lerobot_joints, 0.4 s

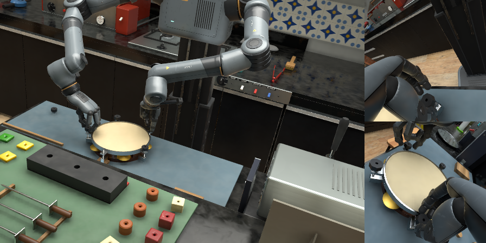R joints 31 62 -52 94 101 -56 -67, 498 -235 81, -2 -1 -100, 5 100 -1, 18, tips 17 30 123, 25 64 125, 6 65 124, -13 40 63. L joints 65 30 -90 95 107 -60 -82, 370 -36 79, 1 2 -100, 85 53 2, 32, tips 17 -22 123, 26 -70 125, 6 -70 124, -13 -41 62. Torso joints 939. Base. Camera 1590 374 815, -85 -20 -48, -30 94 14
{"right_j1.pos": 31.3, "right_j2.pos": 61.9, "right_j3.pos": -51.8, "right_j4.pos": 94.0, "right_j5.pos": 101.2, "right_j6.pos": -55.6, "right_j7.pos": -67.5, "right_grip.pos": 19, "right_thumb_x.pos": 16.9, "right_thumb_y.pos": 29.6, "right_thumb_z.pos": 123.0, "right_index_x.pos": 25.1, "right_index_y.pos": 64.4, "right_index_z.pos": 124.6, "right_middle_x.pos": 5.6, "right_middle_y.pos": 64.6, "right_middle_z.pos": 124.1, "right_ring_x.pos": -13.2, "right_ring_y.pos": 40.3, "right_ring_z.pos": 62.7, "left_j1.pos": 65.5, "left_j2.pos": 30.3, "left_j3.pos": -90.1, "left_j4.pos": 95.1, "left_j5.pos": 106.6, "left_j6.pos": -60.1, "left_j7.pos": -82.4, "left_grip.pos": 33, "left_thumb_x.pos": 16.7, "left_thumb_y.pos": -21.7, "left_thumb_z.pos": 123.3, "left_index_x.pos": 25.6, "left_index_y.pos": -69.8, "left_index_z.pos": 124.5, "left_middle_x.pos": 5.6, "left_middle_y.pos": -70.0, "left_middle_z.pos": 124.3, "left_ring_x.pos": -13.3, "left_ring_y.pos": -41.0, "left_ring_z.pos": 62.4, "t1.pos": 939.2, "forward.pos": 0.0, "left.pos": 0.0, "turn_left.pos": 0.0}

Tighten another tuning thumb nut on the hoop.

{"right_j1.pos": 20.1, "right_j2.pos": 67.7, "right_j3.pos": -51.5, "right_j4.pos": 108.3, "right_j5.pos": 69.3, "right_j6.pos": -33.6, "right_j7.pos": -14.4, "right_grip.pos": 4, "right_thumb_x.pos": 17.7, "right_thumb_y.pos": 36.5, "right_thumb_z.pos": 121.5, "right_index_x.pos": 25.1, "right_index_y.pos": 60.0, "right_index_z.pos": 123.5, "right_middle_x.pos": 5.6, "right_middle_y.pos": 61.6, "right_middle_z.pos": 122.9, "right_ring_x.pos": -13.2, "right_ring_y.pos": 40.9, "right_ring_z.pos": 58.2, "left_j1.pos": 63.6, "left_j2.pos": 41.9, "left_j3.pos": -97.7, "left_j4.pos": 111.0, "left_j5.pos": 80.0, "left_j6.pos": -31.7, "left_j7.pos": -30.3, "left_grip.pos": 33, "left_thumb_x.pos": 17.0, "left_thumb_y.pos": -22.5, "left_thumb_z.pos": 123.3, "left_index_x.pos": 25.6, "left_index_y.pos": -70.6, "left_index_z.pos": 124.2, "left_middle_x.pos": 5.6, "left_middle_y.pos": -70.7, "left_middle_z.pos": 124.3, "left_ring_x.pos": -13.3, "left_ring_y.pos": -39.9, "left_ring_z.pos": 66.0, "t1.pos": 939.5, "forward.pos": 0.0, "left.pos": 0.0, "turn_left.pos": 0.0}
